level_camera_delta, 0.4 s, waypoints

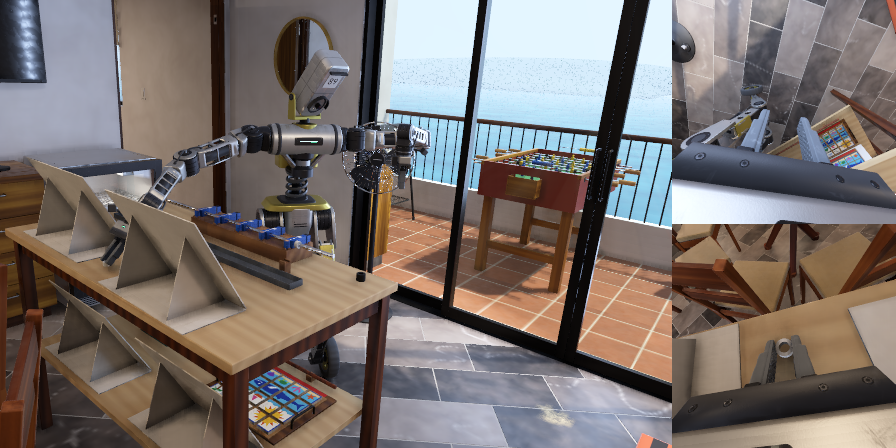R -657 580 1453, -46 71 -53, -75 1 66, 22. L 281 420 2001, 0 100 0, 0 0 -100, 40. Base. Camera 610, 1 29 96, 100 -5 0

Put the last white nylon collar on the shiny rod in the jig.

R547471571514514450478 L500500500499501500500 B500500500
